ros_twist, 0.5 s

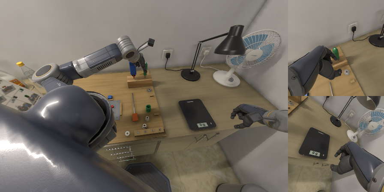R 519 -127 177, 0 0 -100, 86 50 0, 17, tips 15 24 125, 15 69 126, 6 43 74, -10 40 66, -22 40 59. L 511 395 228, 29 -26 -92, -68 -74 0, 21, tips 15 -22 124, 15 -72 125, 7 -44 74, -10 -41 66, -21 -39 60. Base. Head 40 50. Camera 92 51 609, 49 41 -77, 64 -76 0

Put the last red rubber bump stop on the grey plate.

right_twist: {linear: {x: 0.000, y: 0.000, z: 0.000}, angular: {x: 0.00, y: 0.00, z: 0.00}}
right_gripper: {position: 0.017}
right_thumb: {thumb_x: 0.000, thumb_y: 0.000, thumb_z: 0.000}
right_index: {index_x: 0.000, index_y: 0.000, index_z: 0.000}
right_middle: {middle_x: 0.000, middle_y: 0.000, middle_z: 0.000}
right_ring: {ring_x: 0.000, ring_y: 0.000, ring_z: 0.000}
right_little: {little_x: 0.000, little_y: 0.000, little_z: 0.000}
left_twist: {linear: {x: 0.071, y: 0.223, z: 0.069}, angular: {x: -0.04, y: -0.05, z: 0.12}}
left_gripper: {position: 0.021}
left_thumb: {thumb_x: 0.000, thumb_y: 0.000, thumb_z: 0.000}
left_index: {index_x: 0.000, index_y: 0.000, index_z: 0.000}
left_middle: {middle_x: 0.000, middle_y: 0.000, middle_z: 0.000}
left_ring: {ring_x: 0.000, ring_y: 0.000, ring_z: 0.000}
left_little: {little_x: 0.000, little_y: 0.000, little_z: 0.000}
cmd_vel: {linear: {x: 0.000, y: 0.000}, angular: {z: 0.000}}
head: {pan: 0.00, tilt: 0.00}
